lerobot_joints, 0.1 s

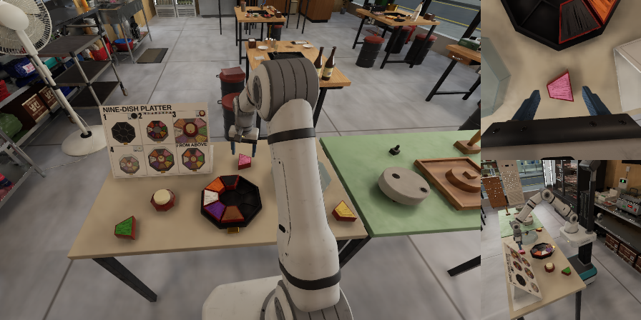R joints -3 37 92 0 50 -158, 642 35 889, 0 0 -100, 31 95 0, 74. Torso joints 452. Base. Camera 4 139 1486, 70 -10 -70, -14 -99 0
{"j1.pos": -3.5, "j2.pos": 37.2, "j3.pos": 92.2, "j4.pos": -0.1, "j5.pos": 50.3, "j6.pos": -158.2, "grip.pos": 67, "t1.pos": 451.8, "forward.pos": 0.0, "left.pos": 0.0, "turn_left.pos": 0.0}

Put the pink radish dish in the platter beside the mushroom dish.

{"j1.pos": -2.8, "j2.pos": 38.9, "j3.pos": 90.3, "j4.pos": 0.0, "j5.pos": 50.4, "j6.pos": -163.9, "grip.pos": 67, "t1.pos": 451.8, "forward.pos": 0.0, "left.pos": 0.0, "turn_left.pos": 0.0}
